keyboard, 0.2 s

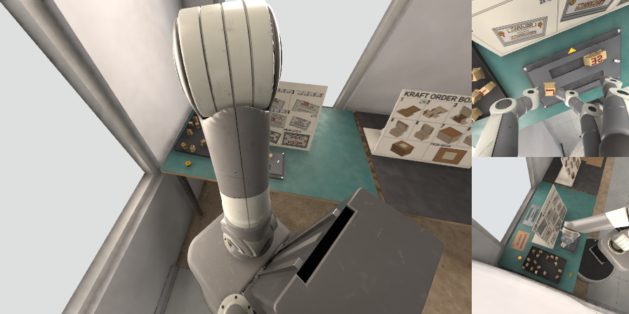R 10 587 499, 11 99 -8, 81 -14 -56, 15, tips 0 -21 175, 30 100 175, 0 17 178, -30 100 175. Base. Head -42 54. Camera 679, 0 81 59, 100 0 0

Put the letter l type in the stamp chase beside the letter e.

> d33 s2 k1 e23 l1 x15
